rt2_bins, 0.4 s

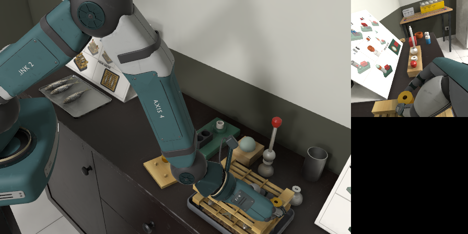R 650 -138 962, 71 39 -58, 39 -91 -13, 12, tips 15 28 124, 15 66 126, 7 45 63. Base. Camera 343 -625 1597, 12 79 -60, 99 -15 1

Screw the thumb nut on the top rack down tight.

0 128 128 128 128 128 128 204 127 116 130 127 141 131 128 128 128 128 128 128
